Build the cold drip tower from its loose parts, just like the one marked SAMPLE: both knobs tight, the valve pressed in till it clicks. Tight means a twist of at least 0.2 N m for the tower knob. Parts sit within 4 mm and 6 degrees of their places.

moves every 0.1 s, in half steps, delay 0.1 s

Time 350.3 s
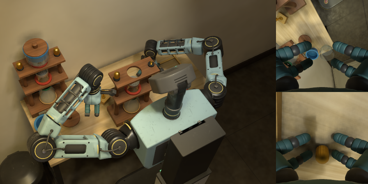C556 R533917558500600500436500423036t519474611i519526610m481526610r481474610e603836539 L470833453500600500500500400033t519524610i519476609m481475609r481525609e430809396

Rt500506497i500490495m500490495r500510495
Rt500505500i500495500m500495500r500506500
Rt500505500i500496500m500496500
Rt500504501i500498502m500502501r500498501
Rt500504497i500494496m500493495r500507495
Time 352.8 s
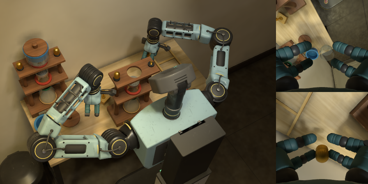C556 R533872554499600500466500406016t519484609i519516609m481518611r481482610e608819538 L470833453500600500500500400033t519524610i519476609m481475609r481525609e430809396

R500350477499444497500m500492494e481444489
R499352474500442500500m500491494e478442487
R499352469500436500500r500509494e474442485
R500354461500430500500e476430477
R501360447500424500500m500490493r500510493e480418467
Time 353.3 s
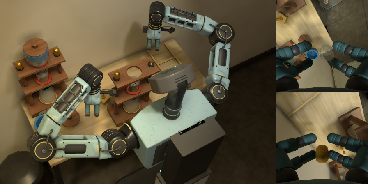C556 R532847550499600500499500400016t519484609i519516609m481518610r481482610e606808536 L470833453500600500500500400033t519524610i519476609m481475609r481525609e430809396

R500372433500420500500e485412459
R498398413500410500500e491424460
R497430399500402500500m500489493r500510493e495440465
R498470388500398500500r500511493e501466478
R498502385500398500500e501486491
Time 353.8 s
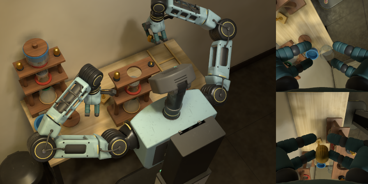C556 R532821537499600500556500417016t519484609i519516609m481518610r481483610e603794529 L470833453500600500500500400033t519524610i519476609m481475609r481525609e430809396

R500530393498408499500e501504503
R500544409498422499500m500488492e499512509
R501538438497448501500
Rr500512492
R502510485
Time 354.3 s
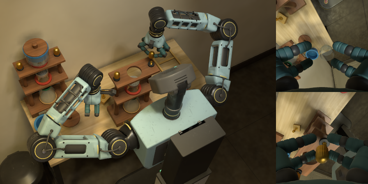C556 R531825518500600500592500462016t519484609i519516609m481518610r481483610e603792528 L470833453500600500500500400033t519524610i519476609m481475609r481525609e430809396

hold
Rm500487492
R501500498500500500500
Rr500513491
R503502499m500487491
R504504498501500498500
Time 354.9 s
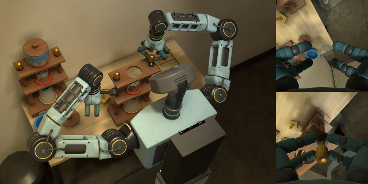C556 R531826516500600499594500466016t519484609i519516609m481517609r481483610e603793529 L470833453500600500500500400033t519524610i519476609m481475609r481525609e430809396

R504510498m500486491
R504514498r500514491
R503518499
R503518499
R503518499r500514490
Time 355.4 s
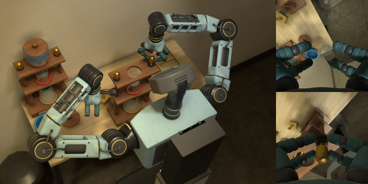C556 R531829516501600500594499466016t519484609i519516609m481517609r481483610e603794529 L470833453500600500500500400033t519524610i519476609m481475609r481525609e430809396

R501516498
Rm500485490r500515490
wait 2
R503500499
Rr500515489
Rr500516489 L508492507500486500500t500501501i500499501m500499501r500501501
